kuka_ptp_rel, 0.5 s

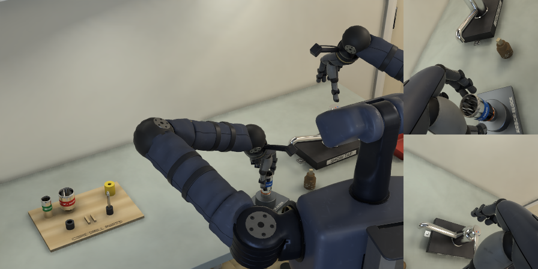R joints 102 34 -75 84 -111 89 -132, 640 -160 1171, 0 0 -100, 100 0 0, 96, tips 15 -12 123, 21 106 124, 4 106 125, -13 107 122, -28 104 102. L joints 111 32 -119 110 68 -41 58, 537 48 966, 1 -2 -100, -84 55 -1, 49, tips 15 -15 124, 24 -79 125, 6 -79 126, -10 -40 66, -21 -39 60. Torso joints 680. Camera -918 562 2101, 82 -19 -54, -23 -97 -1

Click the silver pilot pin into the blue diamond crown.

R: PTP_REL {A1 0.02, A2 -0.14, A3 -0.03, A4 -0.11, A5 -0.03, A6 0.02, A7 0.01}
L: PTP_REL {A1 3.93, A2 3.17, A3 1.41, A4 0.98, A5 5.93, A6 -2.58, A7 -3.71}
L: GRIP(50.5)
